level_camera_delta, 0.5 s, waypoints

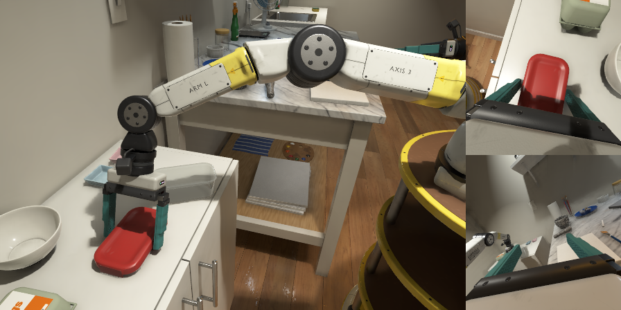R 554 234 1031, -100 7 2, 4 28 96, 110. L -202 497 456, -10 93 -36, -96 0 27, 107. Camera 519, 1 53 85, 100 -2 0

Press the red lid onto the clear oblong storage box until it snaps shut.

R500500500500500500500 L500486501500500500478
